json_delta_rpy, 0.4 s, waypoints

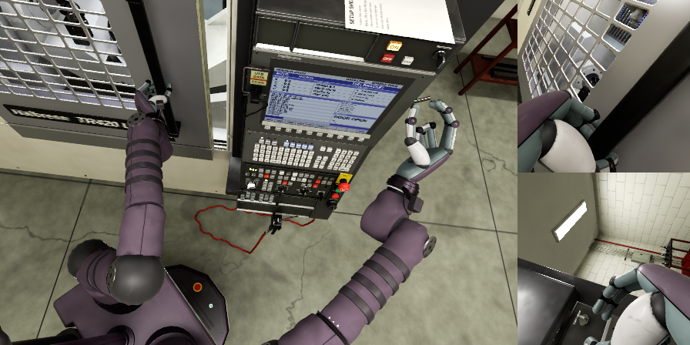R 796 -95 1590, 37 77 52, 88 -46 7, 30, tips 15 19 140, 24 64 141, 6 64 141, -8 32 71, -22 31 63. L 507 491 1282, 86 42 -30, 44 -90 0, 0, tips 16 -34 137, 22 -52 141, 3 -48 140, -13 -65 136, -28 -66 121. Camera 262 -135 2081, 33 26 -91, 77 -64 9

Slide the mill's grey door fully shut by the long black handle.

{"right": {"position": {"x": 2.4, "y": -3.6, "z": -1.8}, "rotation": {"roll": 0.2, "pitch": 0.0, "yaw": -0.1}, "thumb": {"thumb_x": -0.1, "thumb_y": 0.3, "thumb_z": 0.1}, "index": {"index_x": 0.2, "index_y": 0.5, "index_z": 0.1}, "middle": {"middle_x": 0.0, "middle_y": 0.2, "middle_z": 0.1}, "ring": {"ring_x": 0.0, "ring_y": 0.0, "ring_z": -0.1}}, "left": {"position": {"x": 53.7, "y": -54.1, "z": 0.1}, "rotation": {"roll": 0.2, "pitch": -0.2, "yaw": -0.5}, "thumb": {"thumb_x": 1.9, "thumb_y": -20.3, "thumb_z": -7.8}, "index": {"index_x": -3.0, "index_y": 20.9, "index_z": -9.0}, "middle": {"middle_x": 0.8, "middle_y": 8.5, "middle_z": -4.0}, "ring": {"ring_x": 0.8, "ring_y": 4.5, "ring_z": -0.7}, "little": {"little_x": 0.2, "little_y": 2.6, "little_z": -0.2}}}
